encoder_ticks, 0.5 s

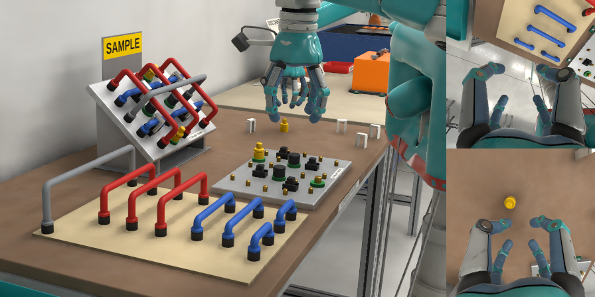R joints 43 114 -60 114 105 -67 -91, 311 -541 92, 0 0 -100, -24 97 0, 43, tips 0 -28 123, 29 0 123, 0 29 123, -29 0 123. L joints 99 80 -73 112 -67 96 10, 398 299 253, 0 -1 -100, 71 -71 0, 70, tips 0 42 123, 41 0 123, 0 -42 123, -41 0 123. Torso joints 435. Base. Camera 520 1317 477, -1 -96 -27, -100 0 3
2540,3348,1368,3345,3246,1287,1015,43,0,-28,123,29,0,123,0,29,123,-29,0,123,3169,2959,1220,3327,1288,3142,2163,70,0,42,123,41,0,123,0,-42,123,-41,0,123,435,0,0,2048

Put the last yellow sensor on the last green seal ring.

2495,3309,1326,3251,3237,1346,933,43,0,-28,123,29,0,123,0,29,123,-29,0,123,3169,2959,1220,3327,1288,3142,2163,70,0,41,124,42,0,123,0,-42,123,-42,0,123,435,0,0,2048
